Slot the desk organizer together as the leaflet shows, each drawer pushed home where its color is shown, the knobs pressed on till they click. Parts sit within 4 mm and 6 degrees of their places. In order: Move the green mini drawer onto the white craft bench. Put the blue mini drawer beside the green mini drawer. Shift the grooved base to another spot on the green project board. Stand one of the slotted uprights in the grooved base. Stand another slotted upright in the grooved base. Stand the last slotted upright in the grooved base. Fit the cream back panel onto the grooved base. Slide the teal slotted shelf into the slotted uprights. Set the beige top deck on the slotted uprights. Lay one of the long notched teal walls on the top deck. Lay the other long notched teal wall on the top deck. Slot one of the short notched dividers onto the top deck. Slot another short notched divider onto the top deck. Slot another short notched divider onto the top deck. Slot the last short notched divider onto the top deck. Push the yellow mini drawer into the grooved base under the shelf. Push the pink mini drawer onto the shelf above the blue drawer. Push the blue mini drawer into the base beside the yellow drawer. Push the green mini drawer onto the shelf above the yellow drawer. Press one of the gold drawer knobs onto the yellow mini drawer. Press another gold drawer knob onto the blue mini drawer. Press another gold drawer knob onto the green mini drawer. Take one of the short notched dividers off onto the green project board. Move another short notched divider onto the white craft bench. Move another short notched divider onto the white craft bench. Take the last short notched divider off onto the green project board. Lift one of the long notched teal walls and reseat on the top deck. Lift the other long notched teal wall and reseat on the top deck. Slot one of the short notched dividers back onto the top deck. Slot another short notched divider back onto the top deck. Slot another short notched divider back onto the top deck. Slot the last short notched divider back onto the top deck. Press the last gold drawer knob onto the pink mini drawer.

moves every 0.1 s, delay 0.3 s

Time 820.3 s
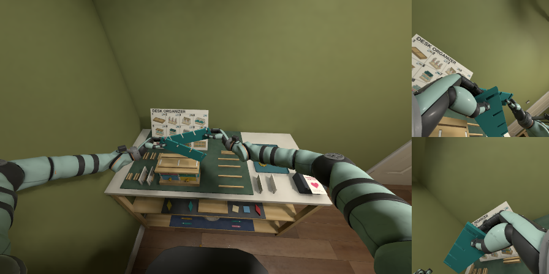C543 R501611376400502509509502600001t513532604i519545605m503546605e584579299 L452612361600501496496499400001t513468604i518455605m504454605e382567289

R516498496495505498500 L500497496497497501500
R516498496495504498500 L500497495496496502500
R516497495495504497500 L501497495496496502500
R515497495495504497500 L502497495496496502500
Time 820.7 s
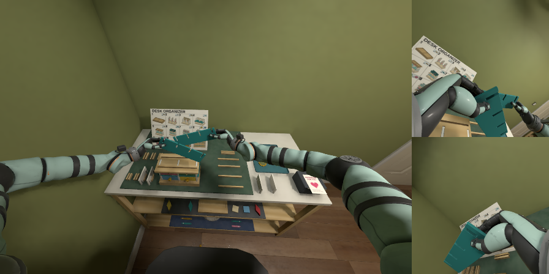C543 R507611375401506514515509598001t513532604i519545605m503546605e591578296 L452611360600503500500495400001t513468604i518455605m504454605e380565287

R514497495495504498500 L501497495496496502500
R513498495494504497500 L500497496497496502500t502486495m500505497
R513499495494504497500 L501497496497496502500
R513499495494505497500 L501497496496496503500
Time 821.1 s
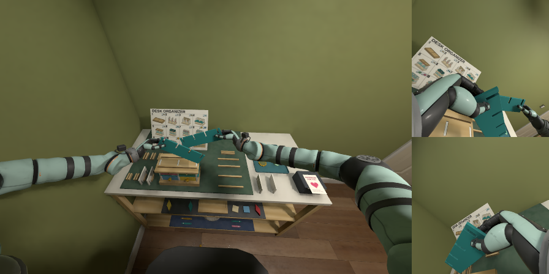C543 R514611374403512521523517596001t513532604i519545605m503546605e597574294 L452611359600507506507488401001t513468604i518455605m504454605e377563284

R512497495495505497500 L502498495496496503500
R513497495495504497500 L502497495496496502500
R512497495494504497500 L502497495496495502500
R511497495494504497500 L502497495496495502500
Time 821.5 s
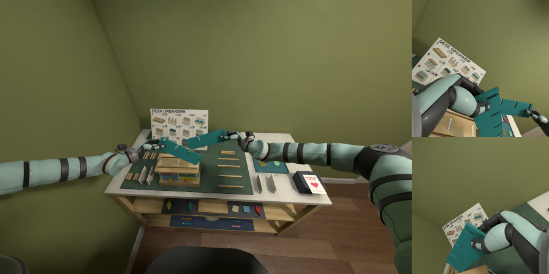C543 R520612372405518526530524592001t513532604i519545605m503546605e600564295 L452611357599511512514483402001t513469604i518455605m504455604e375562281

R509497495495504497500 L503497495496496502500
R509497495495505497500 L503497495495496502500
R509498495494505497500m500497499 L503497495495495502500
R509498494494504497500 L503497495496495503500
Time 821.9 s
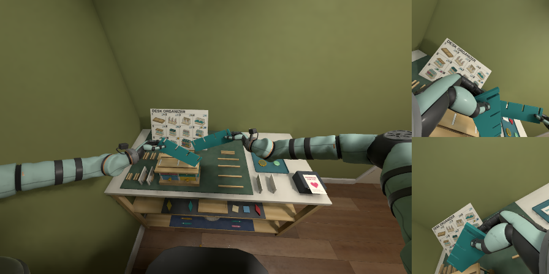C543 R525611370408525531538530588001t513532604i519545605m503546605e601555295 L452610356597515518522478405001t513469604i518455605m504455604e373562279

R508497493495504497500 L503497495496495503500
R508497493495504497500 L503497495495495503500
R508497493494504497500 L503497495495495503500
R507497494494505497500 L502498495495495503500
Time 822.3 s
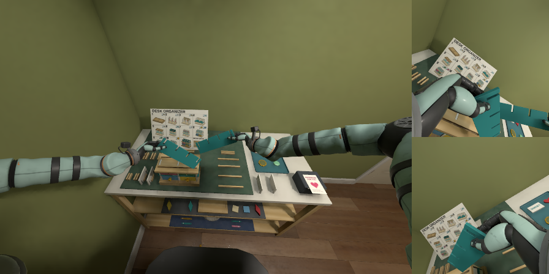C543 R529611368412531535545536582001t513532604i519545605m503546605e601546295 L453610354595520524529472408001t513469604i518455605m504455604e374556280

R506497493494505497500 L502497496495495502500
R506498493494504497500 L503497495495495503500
R506498493495504497500 L504497494495495503500
R507498493495505497500 L503497495495495503500
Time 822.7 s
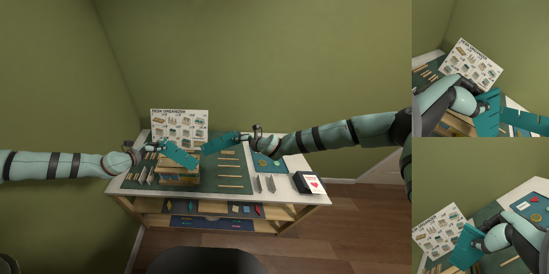C543 R532611366416538538552541575001t513532604i519545605m503546605e599538296 L454610353592526529537467413001t513469604i518455605m504455604e375550283

R506498492494505497500 L504497495495495503500m500504499
R504497493495504497500 L504497495496495503500
R502498495497502498500 L502498497497497502500
hold
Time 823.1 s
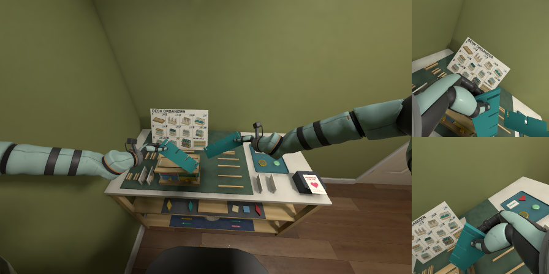C543 R535611364419544540558544569001t513532604i519545605m503546605e596531296 L454609351589532534544463418001t513469604i518455605m504455604e378545285

hold
hold
R502497496498502498500 L503498497498498501500
R503496493495504497500 L504497495496495502500
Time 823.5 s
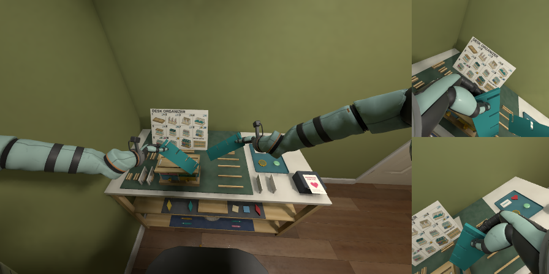C543 R536611362423549541562546563001t513532604i519545605m503546605e593527296 L455609350585537537550460423001t513469604i518455605m504455605e379542287

R503497491494504497500 L504497494496495503500
R503497491495504497500 L504497494495495503500
R502497492495505497500e488488500 L504497495495495503500
R502497492495505497500 L504497495495495503500
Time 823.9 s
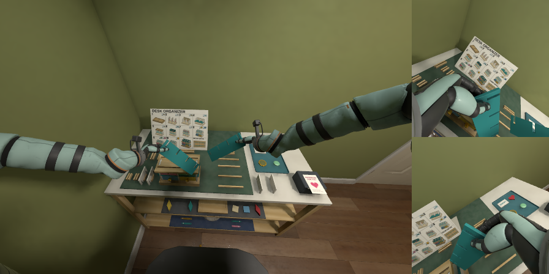C543 R537610361425552541565547560001t513532604i519545605m503546605e591523296 L456609350583539539553459426001t513469604i518455605m504455605e380540288

R502497492495504497500 L504497496495495503500
R502497492494504497500e487488500 L505497496495495503500
R501497492494504498500e489490500 L505497495495494503500e508496508
R501496492495504498500e488490500 L505497495495494503500e508496507
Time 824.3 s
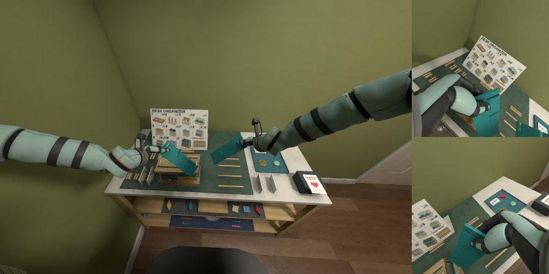C543 R538610357430558542571548551001t513532604i519545605m503546605e586517296 L457609348578546542561456434001t513469604i518455605m504455605e383537291

R501496491495505497500e487490499 L505497495495495502500e510494508
R501497491495505497500m501495498e487491499 L505497496496495502500
R500497491495504497500e487492500 L505497496496495503500
R500497492495504497500e487492500 L505496495495495503500
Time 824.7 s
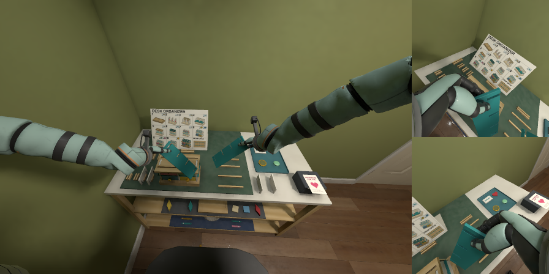C543 R539609354435564541576550542001t513532604i519545605m503546605e581512296 L459609346573553544568454443001t513469604i518455605m504455605e387534294

R500497492495504497500e487493499 L506496495495495503500
R499497492495504497500e488494499 L506498495495495503500
R499497491495504498500e489494499 L505497495495495503500
R498496491495504498500e490494499 L505496495495495503500
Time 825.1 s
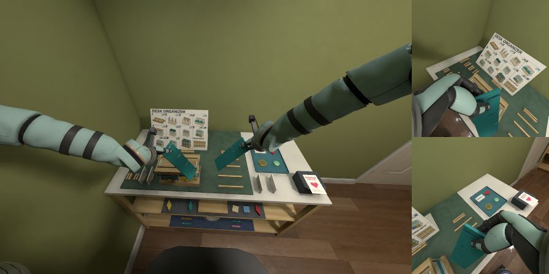C543 R539609351441570540581549533001t513532604i519545605m504546606e576509295 L460608345567558546574453451001t513469604i518455605m504455605e392531297

R498497490495504497500e492496499 L505496495495494503500
R498497490495504497500e494497499 L505496496495494503500
R498496491495504497500e495497499 L505497496495495503500
R498496491495504497500e496498500 L506497496495495503500
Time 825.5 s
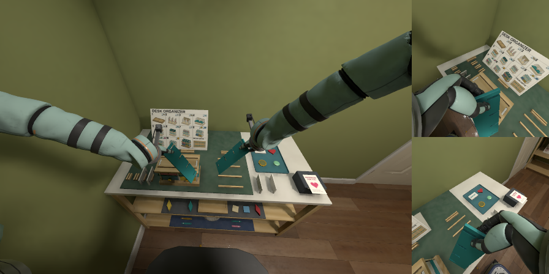C543 R538608348446575538584548524001t513532604i519545605m504547606e572505294 L462607343561565546580454461001t513469604i518455605m504454605e397527300

R498496491495504498500e497499500 L506497496495495503500
R497496490495504498500e498499500 L506497496495495502500
R497497490495504498500e499501501 L505497495495495503500
R497497491495503497500e499502502 L505496495495495503500
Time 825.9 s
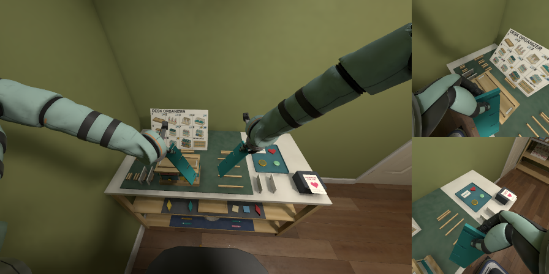C543 R537607344452580535588546515001t513532604i519545605m504547606e570504294 L464607342553571546585455471001t513469604i518455605m504454605e404524303

R496496491495504497500e499502502 L506496496495495503500
R496496490495504498500e499502502 L506497496495495503500i499508497m500506497
R496497490495504498500e499502502 L505497496496495503500
R496497491496503498500e499503502 L505496496496495502500
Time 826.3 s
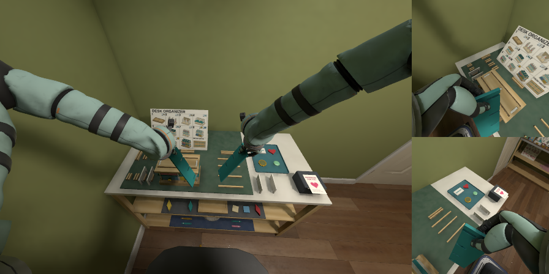C543 R536606340457584532590544507001t513532604i519545605m504547606e569503294 L466606340547577544588457482001t513469604i518455605m504454605e410521305

R497497492496503498500e500504502 L505497496496496502500
R498497493497502498500e502504502 L504497497497497502500
R499497495498502499500e503504502 L503497498498498501500
R499497497e504504502 L502498499499498500500
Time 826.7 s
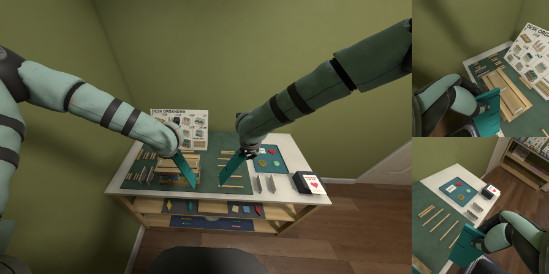C543 R534606337461588528591541498001t513532604i519545605m504547606e568504294 L468606339540581542591460491001t513469604i518455605m504455605e416518306

Re503503502 L501499499499499500500
hold
hold
hold
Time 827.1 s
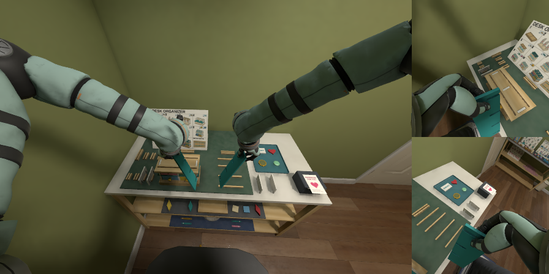C543 R533605335464589526592539494001t513532604i519545605m504547606e569505295 L469605338537584541592461496001t513469604i518455605m504455605e419517307

L500498498
hold
R501498498 L501498499
R503499498e506505501 L503499499
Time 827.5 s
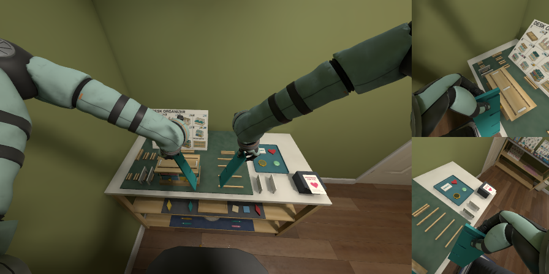C543 R533605335464589526592539494001t513532604i519545605m504547606e569505295 L469605338537584540592461497001t513469604i518455605m504455605e419517307

R506500499e511508502 L506499500501500500500
R509501499e513508502 L510500501
R512502499500501501500e517509501 L514500503501500501500
R515503498e522512500 L517502504502500501500
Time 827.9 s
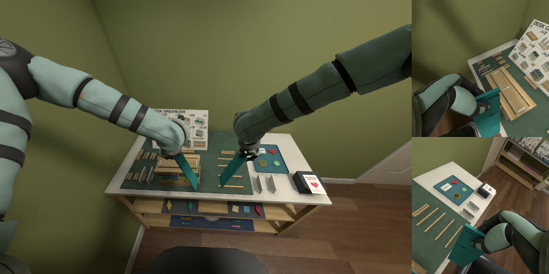C543 R534605335464589526592539494001t513532604i519545605m504547606e571506295 L470605338537584540592461497001t513469604i518455605m504455605e420517307

R517504498500501501500e525514500 L519503505
R517505499501501501500e525515499 L519504505502500500500
R516505499e523516499 L518505506502500501500
R515507498e523518498 L517507506502500501500
